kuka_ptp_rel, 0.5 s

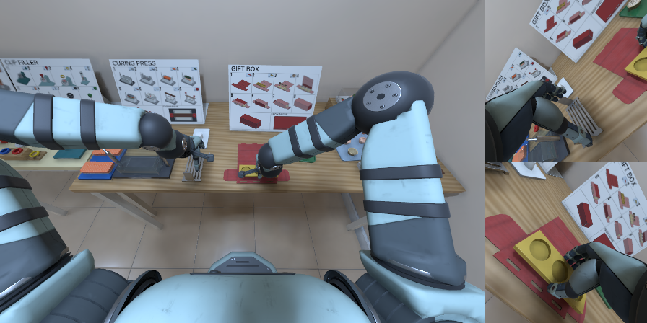R joints 123 4 41 116 45 23 15, 484 -67 44, 0 0 -100, 100 -1 0, 48, tips 13 8 104, 18 69 105, 3 69 105, -10 69 102. L joints 138 31 48 128 54 13 -2, 472 153 151, 0 0 -100, -100 1 0, 81, tips 13 10 103, 18 -89 104, 3 -90 105, -11 -90 102. Torso joints 683. Base. Head 0 54. Camera 127 1 606, 58 0 -81, 0 -100 0

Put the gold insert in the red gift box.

R: PTP_REL {A1 -3.38, A2 -1.88, A3 -0.99, A4 -1.83, A5 -0.49, A6 2.21, A7 0.61}
R: GRIP(33.6)
